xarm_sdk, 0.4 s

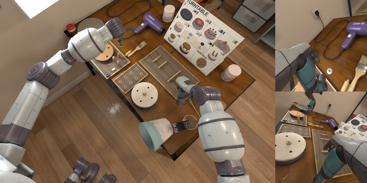R 848 -210 854, -12 13 -98, 73 68 0, 85, tips 21 -14 152, 21 129 153, 9 54 93. L 997 277 855, -1 -1 -100, -67 -75 2, 29, tips 24 -24 135, 24 -93 137, 8 -54 93. Base. Camera 481 -184 1695, 29 18 -94, 51 -86 -1
right.set_servo_cartesian([848.2, -209.8, 853.6, -179.8, -10.0, 132.7])
right.set_gripper_position(607)
right.move_thumb(21.4, -13.7, 151.9)
right.move_index(21.4, 129.4, 152.8)
right.move_middle(8.9, 53.9, 92.7)
left.set_servo_cartesian([997.0, 277.1, 855.1, 179.1, 0.3, -41.7])
left.set_gripper_position(206)
left.move_thumb(23.9, -24.2, 135.1)
left.move_index(24.0, -93.2, 137.1)
left.move_middle(8.4, -53.9, 92.7)
base.move(0.0, 0.0, 0.0)

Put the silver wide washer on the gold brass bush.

right.set_servo_cartesian([849.0, -210.2, 854.0, -179.8, -9.9, 132.5])
right.move_thumb(21.5, -13.2, 152.5)
right.move_index(21.4, 129.8, 152.6)
right.move_middle(8.9, 53.9, 92.8)
left.set_servo_cartesian([1012.5, 294.2, 794.0, 180.0, -0.1, -37.7])
left.set_gripper_position(189)
left.move_thumb(23.8, -23.2, 133.8)
left.move_index(24.5, -89.6, 134.8)
left.move_middle(8.4, -54.9, 92.7)
base.move(0.0, 0.1, 0.0)
